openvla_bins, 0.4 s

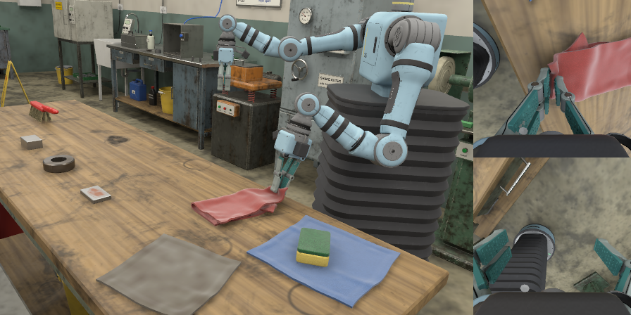R -44 -264 1538, -5 94 34, 4 -34 94, 120. L 112 78 1100, -31 94 17, -81 -17 -56, 7. Camera 484, 5 -94 -34

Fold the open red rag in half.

128 128 128 128 128 128 255 128 129 129 128 127 127 84
